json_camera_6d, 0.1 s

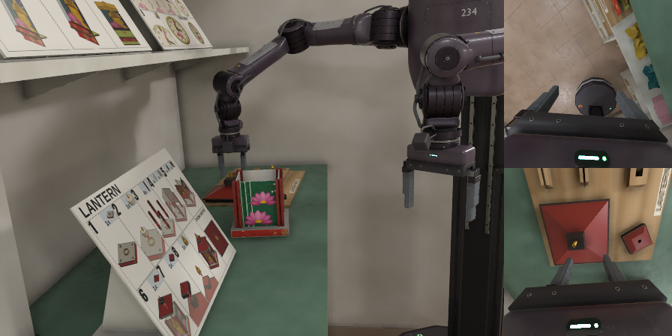R -59 18 1511, 7 97 25, 98 -2 -22, 57. L 355 75 907, 7 97 25, -68 -13 72, 110. Base. Camera 479, -7 -97 -25
{"right": {"position": [-0.059, 0.018, 1.511], "rotation": [0.205, -0.257, 0.945, 0.976, -0.019, -0.217], "gripper": 0.057}, "left": {"position": [0.355, 0.075, 0.907], "rotation": [-0.727, 0.218, -0.651, -0.683, -0.135, 0.718], "gripper": 0.110}, "base": [0.000, 0.000, 0.000]}

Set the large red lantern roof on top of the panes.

{"right": {"position": [-0.070, 0.019, 1.537], "rotation": [0.212, -0.256, 0.943, 0.975, -0.014, -0.223], "gripper": 0.057}, "left": {"position": [0.355, 0.075, 0.906], "rotation": [-0.727, 0.218, -0.651, -0.683, -0.136, 0.717], "gripper": 0.110}, "base": [0.000, 0.000, 0.000]}
